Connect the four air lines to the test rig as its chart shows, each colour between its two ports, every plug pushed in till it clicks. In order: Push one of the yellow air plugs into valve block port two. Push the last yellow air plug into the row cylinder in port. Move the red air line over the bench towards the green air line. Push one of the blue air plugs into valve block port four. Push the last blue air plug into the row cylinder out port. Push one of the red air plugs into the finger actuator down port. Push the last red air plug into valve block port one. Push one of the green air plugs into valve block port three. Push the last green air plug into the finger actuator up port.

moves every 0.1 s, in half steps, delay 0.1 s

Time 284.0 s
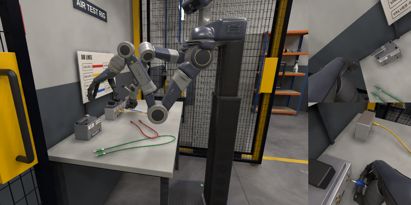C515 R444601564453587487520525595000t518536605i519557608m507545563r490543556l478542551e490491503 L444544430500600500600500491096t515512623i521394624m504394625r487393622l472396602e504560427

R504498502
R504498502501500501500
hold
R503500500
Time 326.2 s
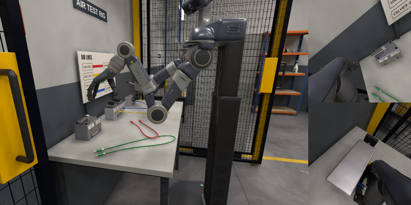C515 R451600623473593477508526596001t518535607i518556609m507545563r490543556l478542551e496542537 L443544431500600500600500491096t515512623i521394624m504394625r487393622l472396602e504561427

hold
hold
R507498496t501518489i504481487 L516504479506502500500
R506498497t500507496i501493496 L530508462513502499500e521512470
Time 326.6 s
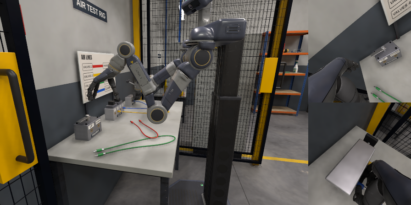C515 R452600623473593476508527596001t519535607i518556609m507545563r490543556l478542551e496542537 L443544431500600500600500491096t515512623i521394624m504394625r487393622l472396602e504561427

R507496496t500499500i500501500 L542512448517502498500e533516432
R507494496t500498500i500502500 L548514443517502498500e543516420
R507492496t500497500i500503500 L551516440520502498500e550516430
R512476492501504501500t500495500i500504499 L561518428527504497500e562514432
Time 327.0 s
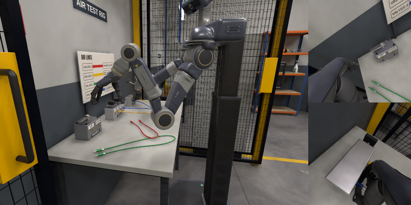C515 R452599622473593476508527596003t519534607i518558610m507545563r490543556l478542551e496542537 L452547421501599510599500489096t515512623i521394624m504394625r487393622l472396602e511564415

R522458483503508500500t499493501i499510498m500499505r500498504l501498504 L570522411531506496500e577512430
R537444455506518500500t499497500i499508499m500498507l500499503e500500432 L575526404531506496500e583508437
R550440424508528503500i499504499m500498507r500498507l501498506 L575528404531504496500e583504445
R557448399511538503500m500500506r500500504l500499503 L575528404533504494500e583496448
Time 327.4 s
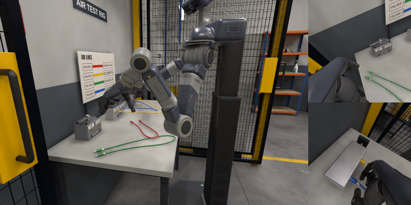C515 R457591618471594481515524596013t518527607i518566608m507544567r490541559l478540553e496542528 L466552405505595531599500485096t515512623i521394624m504394625r487393622l472396602e527567401

R560458385514546501500i500499500m499500504r500500502l500500503 L577526407533506494500e584486447
R557470382513550499500i500499500m499500503r500500502l500500502 L577524410530506494500e586478446
R554478382514550498500 L577524413530504494500e584470444
R553486383514552495500m500500501r500500502l501500502 L574522415529504493500e577462445
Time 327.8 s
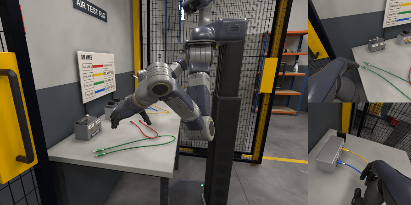C515 R468581594466594500545516588011t518528607i517566608m506543573r490541563l478540557e508546501 L482558385510584553598500481096t515512623i521394624m504394625r487393622l472396602e546565389

R552490385514552495500r500500502 L566520421527504494500e564456449
R547494389513550493500l501500501 L548516440520502495500e546460458
R544498394512546495500 L531510460513500496500e528470471
R533500418509536495500 L516502482e513482485
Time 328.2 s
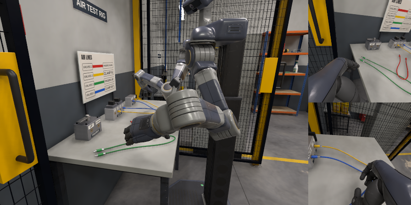C515 R480579570473593523575505566011t518528607i517566608m506543574r490541565l479540559e525548484 L496562369515571569598500479096t515512623i521394624m504394625r487393622l472396602e560556379

R523502446506526495500
R514504474502514496500 L503498503
R506502492
hold
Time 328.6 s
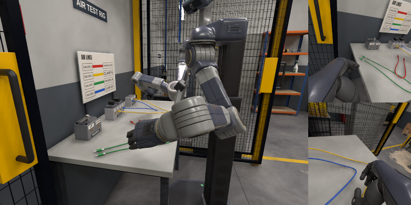C515 R485579557481593533586500550011t518528607i517566608m506543574r490541566l479539559e532546479 L498562366515569570598500479096t515512623i521394624m504394625r487393622l472396602e562554377

hold
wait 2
R501500504 L501498504
R501502504 L501496504500502500500
hold
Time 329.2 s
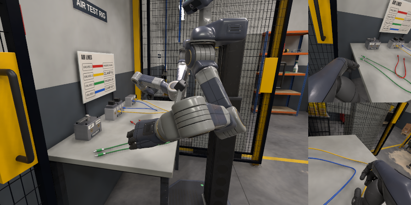C515 R485579557482593532587499550011t518528607i517566608m506543574r490541566l479539559e532546479 L498562366515570570598500479096t515512623i521394624m504394625r487393622l472396602e562554377

hold
hold
B501503505
B502513519
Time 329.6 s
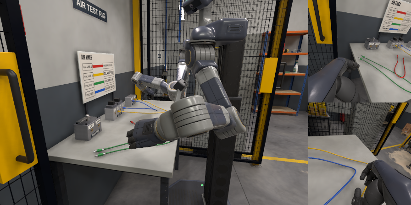C515 R485579557482593532587499550011t518528607i517566608m506543574r490541566l479539559e531546479 L498562366516570570598500478096t515512623i521394624m504394625r487393622l472396602e562554377

B503527537
B503538551
B503542557
L505504493 B503541555
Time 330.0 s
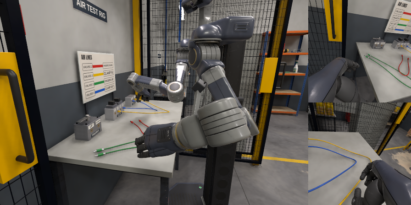C515 R476579539479593530581500558011t518528607i517566608m506543574r490541566l479539559e530546464 L508561350509570571599500488096t515512623i521394624m504394625r487393622l472396602e570554366

B503534546
B502522531
R501502516 B501508513
hold
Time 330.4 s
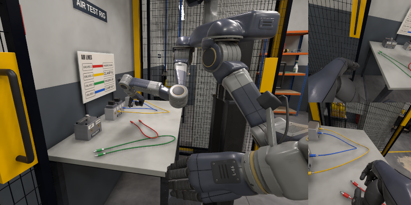C515 R467579507475593528572499569011t518528607i517566608m506543574r490541566l479539559e530546444 L525563326499569572600500502096t515512623i521394624m504394625r487393622l472396602e584554352

hold
hold
hold
hold
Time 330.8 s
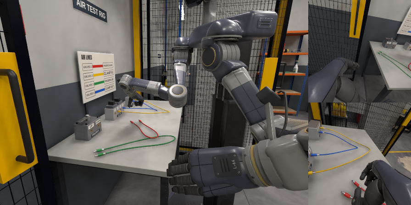C515 R466579510475593527572500569011t518528607i517566608m506543574r490541566l479539559e529546444 L524562328499570572600500502096t515512623i521394624m504394625r487393622l472396602e584554352

hold
hold
hold
hold
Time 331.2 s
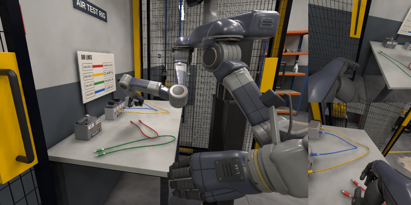C515 R466579508475593527572499569011t518528607i517566608m506543574r490541566l479539559e530546444 L525562327499569572600500502096t515512623i521394624m504394625r487393622l472396602e584554352

R501522501500502500500
R500548500500504500500
R499572501500506500500
R497586503499508501500
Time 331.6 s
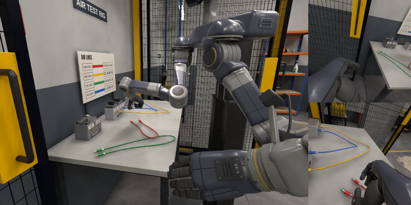C515 R466584508475593528573499568011t518528607i517566608m506543574r490541566l479539559e530547445 L525562327499569572600500502096t515512623i521394624m504394625r487393622l472396602e584554352

R498576507499506501500
R500552506
R501526504
hold
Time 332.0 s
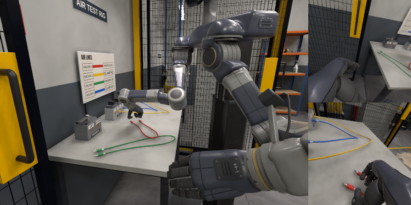C515 R465600509476593528576500565011t518528607i517566608m506543574r490541566l479539559e529551448 L524562327499570572600500502096t515512623i521394624m504394625r487393622l472396602e584554352

hold
hold
hold
R503498503500502500500
hold
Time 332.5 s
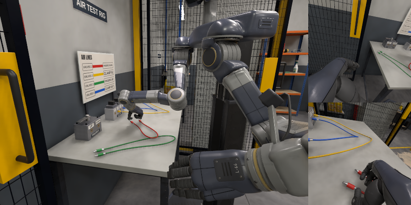C515 R465601509476593528576500565011t518528607i517566608m506543574r490541566l479539559e529551448 L524562327499569572600500502096t515512623i521394624m504394625r487393622l472396602e584554352

hold
hold
R497518511
R491536519
R488540522
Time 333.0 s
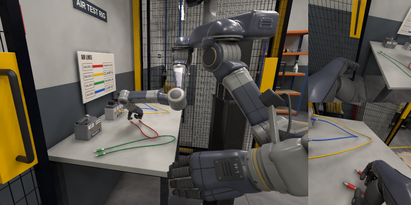C515 R465602510476593529576500565011t518528607i517566608m506543574r490541566l479539559e529551449 L525562327499569572600500502096t515512623i521394624m504394625r487393622l472396602e584554352

R488532516
R494524508
R500516503
R501512501
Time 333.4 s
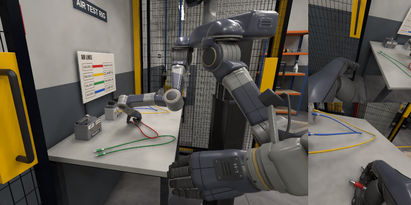C515 R462610513476593529576500565011t518528607i517566608m506543574r490541566l479539559e525553451 L524562327499570572600500502096t515512623i521394624m504394625r487393622l472396602e584554352

R501508501
hold
hold
R501504504t499505500i500495500
hold
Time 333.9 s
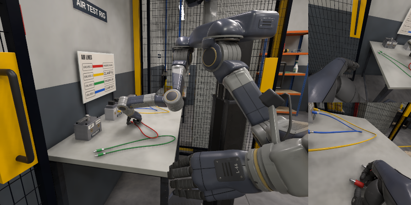C515 R462611513476593529576500565011t518528606i517566608m506543574r490541566l479539559e525553452 L525562327499569572600500502096t515512623i521394624m504394625r487393622l472396602e584554352

R501504504i501495500
Ri501495500
Ri501495500
Rt500501500i500495500
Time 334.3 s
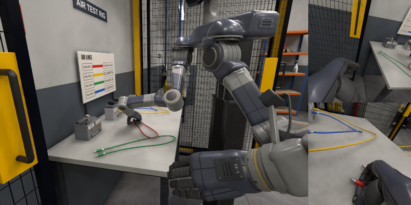C515 R462611513476593529576500565004t518533606i518560608m506543574r490541566l479539559e525553452 L525562327499569572600500502096t515512623i521394624m504394625r487393622l472396602e584554352

Rt500501499i500497498
Rt501511494i502489493m500500498r500500498l500500498
R500500503t502520489i504483488m500500497r500500497e501504504
R499488501t502521487i504482487m500500497l500500497e501502501
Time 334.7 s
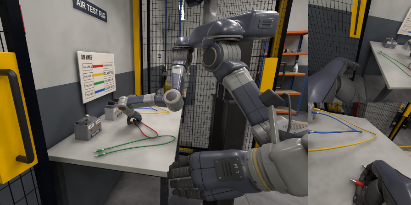C515 R462611513476593528576500565001t518534605i519557607m506543573r490541565l479539559e525553452 L524562327499569572600500502096t515512623i521394624m504394625r487393622l472396602e584554352

R496476496499496501500t503520489i504482489m500500497r500500497
R488462478496490504500t502515492i503485492m500500497r500500497l501501498
R478454461495482507500t502511496i502488495m500500497l501501498
R463460439495472510500t501508496i502490495m500500497r500500497l501501498
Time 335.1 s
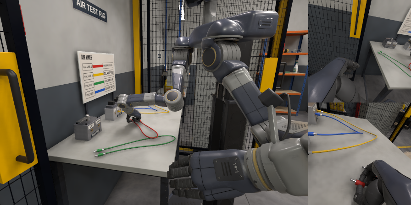C515 R461607511474593526574502567000t518536605i519557607m506543569r490541561l479540556e526553451 L524562327499570572600500502096t515512623i521394624m504394625r487393622l472396602e584554352

R451470423492464512500t501509496m500500497l500500498
R445482417490460512500m500500497r500501497l500500498
R441492415487460512500
R434498417487460512500m500501498r500501498l500501498
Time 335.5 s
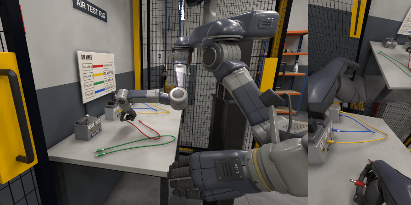C515 R450600495461591513554511583000t517535605i519557608m506543565r490541558l479540553e531550447 L525562327499569572600500502096t515512623i521394624m504394625r487393622l472396602e584554352

R433500421488460511500t502511494i501489493
R433502436488466508500t503513493i502487492r499501499
R437506455490476507500t503515491i503485490m500501499
R450510475494486505500t503517490i504483489r499501499
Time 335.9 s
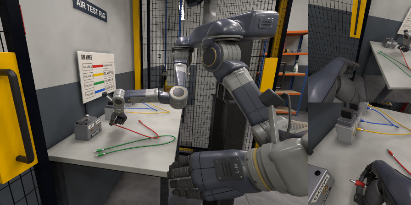C515 R435600477454589492527522594000t517535605i518557607m506544564r490542557l478541551e529548445 L524562327499569572600500502096t515512623i521394624m504394625r487393622l472396602e584554352

R465512491497492503500t503519489i504481487
R484506501r500501499
R497500503t503514493i503486491m500500499r500501499l500501499
Rt502510495i502490494m500501498
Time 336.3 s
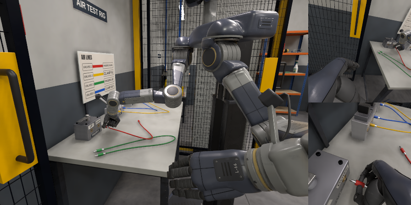C515 R426602473453587487520525595000t517536605i519556607m506545563r490543556l478541551e523546446 L524562327499570572600500502096t515512623i521394624m504394625r487393622l472396602e584554352

Rt502509496i502491495m500500499
hold
R497500503
R491502502
